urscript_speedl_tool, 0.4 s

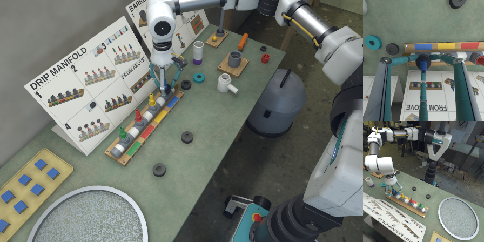R -56 749 670, 0 100 0, -90 0 -44, 37, tips 0 -25 199, 21 12 199, -22 12 199. Base. Camera 827, 1 82 57, 100 -1 0

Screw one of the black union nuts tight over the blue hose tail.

speedl(in_tool([0.000, 0.000, 0.000, 0.00, 0.00, -1.22]), a=5)
rq_move(193)
set_thumb([0.000, -0.027, 0.006])
set_index([0.030, 0.014, 0.007])
set_middle([-0.030, 0.020, 0.007])
set_base([0.000, 0.000, 0.000])
